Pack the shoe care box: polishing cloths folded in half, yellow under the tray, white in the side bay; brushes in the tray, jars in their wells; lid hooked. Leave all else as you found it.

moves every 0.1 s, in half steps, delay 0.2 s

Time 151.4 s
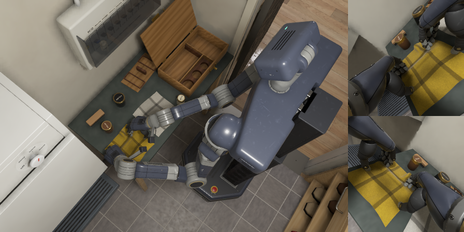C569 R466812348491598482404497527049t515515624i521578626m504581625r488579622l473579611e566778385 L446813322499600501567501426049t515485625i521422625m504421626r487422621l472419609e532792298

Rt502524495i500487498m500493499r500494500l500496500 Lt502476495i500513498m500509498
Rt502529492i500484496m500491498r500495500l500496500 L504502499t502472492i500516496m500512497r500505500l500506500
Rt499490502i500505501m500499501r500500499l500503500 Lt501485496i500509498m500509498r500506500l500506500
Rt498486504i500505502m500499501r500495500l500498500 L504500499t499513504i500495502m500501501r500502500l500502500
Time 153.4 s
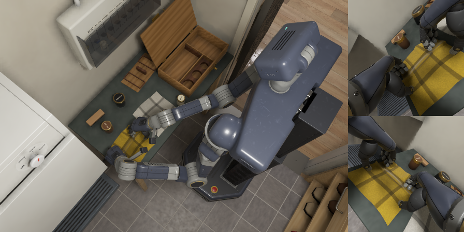C569 R467812347492598482404497527043t516518624i521576625m504576625r488576622l472579609e566779385 L446813322499600501567501426049t515487624i521424625m504423625r487423622l472421609e532792298

R495504505t499489500i500508500m500512500r500509500l501505500 L497502505t500497500i500499500m500499500r500502500l500502500
R490504511t498488499m500513500r500507500 L494502508t500501500i500496500m500496500r500495500l500495500
Rt498490499m500511500r500503500l500504500 L493502506t500504500i500493500m500493500r500490500l501492500
Rt498493499 Lt499504500i500494500r500491500
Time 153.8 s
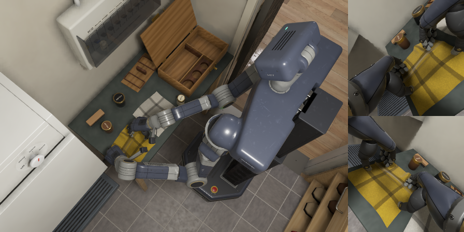C569 R466813348492598482404497527058t516511624i521583626m504585625r488584622l473584609e565778385 L445813322499600501567501426050t516487624i521423625m504422625r487424622l472422610e531792298

R501502504t498497500m500504500r500498500l499500500 Li500496500m500496500l500495500
Rt500507501i500497500m500498501r500496500l500496500 Lt499502500
R500502502t501517500i500493500m500494501 L502502501t499502500
Rt501525498i500489499m500492500
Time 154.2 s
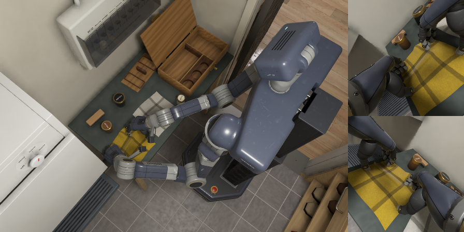C569 R465813349492598482404497527066t515505624i521584625m504590625r488584621l472585609e565778385 L445813323499600501567501426058t515490624i521417625m504416625r487416622l472415610e531791298

Rt501521497i500490499m500491499r500497500l500498500
Rt500511498i500492499m500490499r500494500l500494500
Rt500501500m500492500r500491500l500492500 L502502500
Rm500494500r500491500l500493500
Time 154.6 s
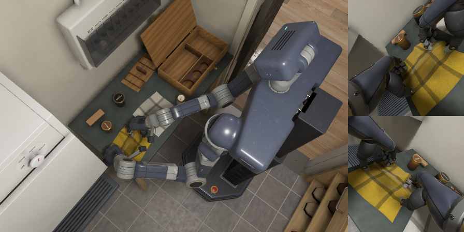C569 R465813349492598482404497527029t516531622i521571625m504580625r488579622l473579609e565778385 L445813323499600501567501426059t515490624i521416625m504416625r487416622l472414610e531792298

Rt499497501m500496500r500492500l500495500
Rr500494500l500496500
Rt500497501i500500501 Lm500501500
Rt500497501r500495500l500498500
